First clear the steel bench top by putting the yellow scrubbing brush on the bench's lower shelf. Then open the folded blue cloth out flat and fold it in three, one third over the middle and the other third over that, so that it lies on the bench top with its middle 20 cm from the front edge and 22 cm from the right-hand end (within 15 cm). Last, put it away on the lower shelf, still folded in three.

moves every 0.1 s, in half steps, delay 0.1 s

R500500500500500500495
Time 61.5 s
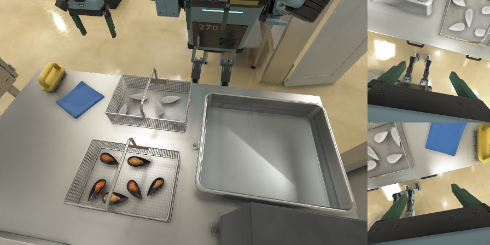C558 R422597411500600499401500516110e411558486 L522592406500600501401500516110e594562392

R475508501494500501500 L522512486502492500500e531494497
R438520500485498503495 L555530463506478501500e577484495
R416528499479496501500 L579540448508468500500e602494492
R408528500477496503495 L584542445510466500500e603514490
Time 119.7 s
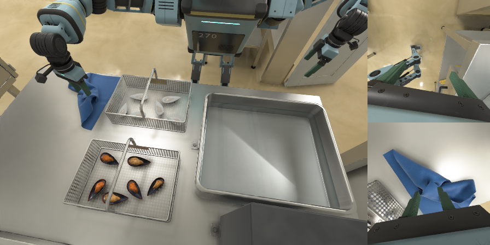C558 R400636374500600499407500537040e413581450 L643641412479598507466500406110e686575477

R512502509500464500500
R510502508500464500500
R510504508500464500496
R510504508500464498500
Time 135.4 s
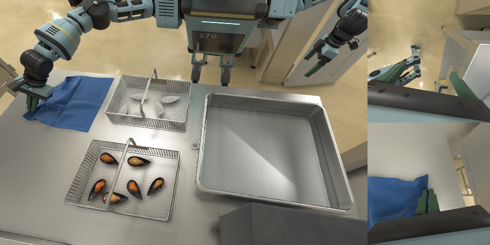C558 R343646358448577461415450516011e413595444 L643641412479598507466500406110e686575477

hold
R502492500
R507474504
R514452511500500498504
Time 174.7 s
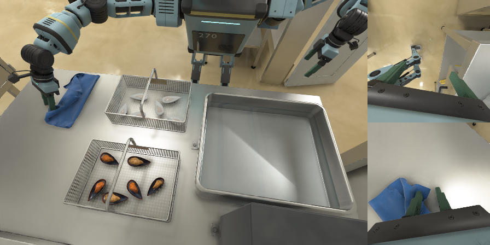C558 R359649364473590466422501563034e411591450 L643641412479598507466500406110e686575477

R505502497502500500487
R507502495
R507500495500500500493
R508502494
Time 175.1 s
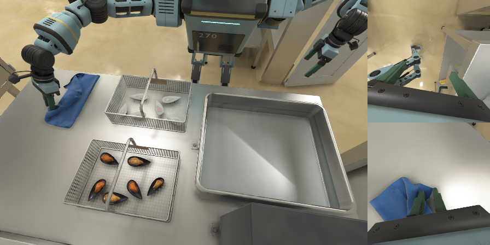C558 R360649364473590467422500563015e411591450 L643641412479598507466500406110e686575477

R506500493500500500486
R506498493
R505496495
hold
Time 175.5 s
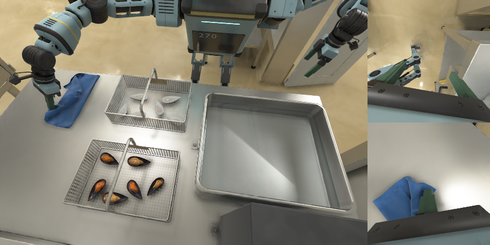C558 R361649362473590467422500563000e411591449 L643641412479598507466500406110e686575477

R502496500
R500488500
R500482500
R500484500
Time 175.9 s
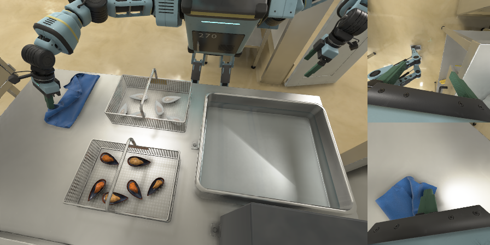C558 R361647362473590467422500563000e412590449 L643641412479598507466500406110e686575477

hold
hold
hold
R496486499500498500526
R490474498500496500537
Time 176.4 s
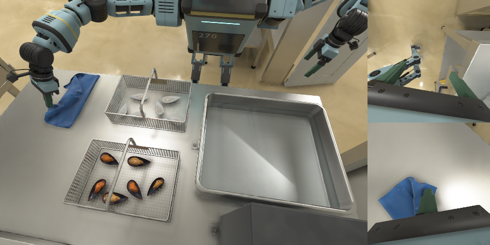C558 R361645362473590467422500563000e412589449 L643641412479598507466500406110e686575477

R481484494500490500500
R474506490502484500500
R479522491500488500500
R491528496
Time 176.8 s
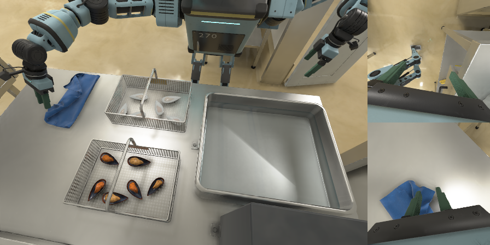C558 R357644361476591465417500556037e414592444 L643641412479598507466500406110e686575477

R498526502
R500524502
R500518500
hold
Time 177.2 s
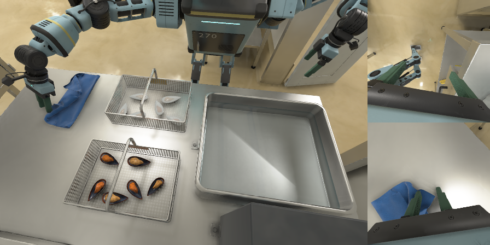C558 R357649361477590464417500555037e413594444 L643641412479598507466500406110e686575477

hold
R500486500
R502472502502502498500
R503468505505510495500
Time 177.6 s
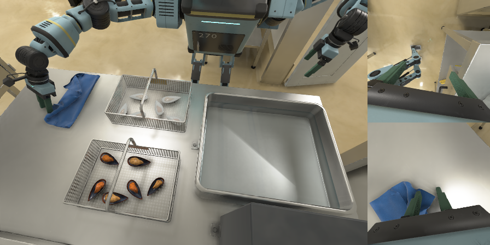C558 R357648361477590464417500555037e413594444 L643641412479598507466500406110e686575477

R504478509510520492503
R506490510512526490503
R506502510512524490500
R505514507510516494500
